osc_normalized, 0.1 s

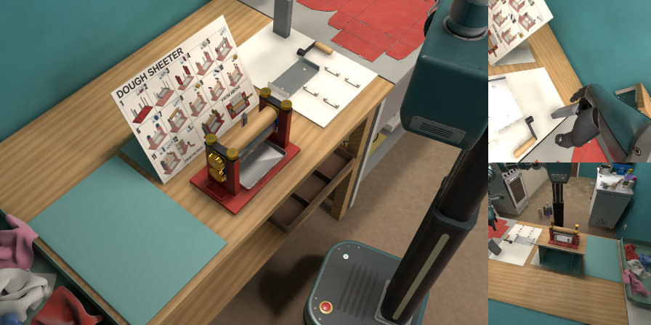R 501 -466 237, 0 -11 -99, 98 22 -2, 50, tips 15 2 124, 14 92 126, 7 43 74, -10 40 66, -22 39 60. Base. Camera 90 884 1220, 25 -55 -80, -91 -42 0

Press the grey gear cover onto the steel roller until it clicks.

[0.070, -0.014, -0.009, -0.012, -0.007, -0.099, -0.12, 0.000, 0.000, 0.000, 0.000, 0.000, 0.000, 0.000, 0.000, 0.000, 0.000, 0.000, 0.000, 0.000, 0.000, 0.000, 0.000, 0.000, 0.000]
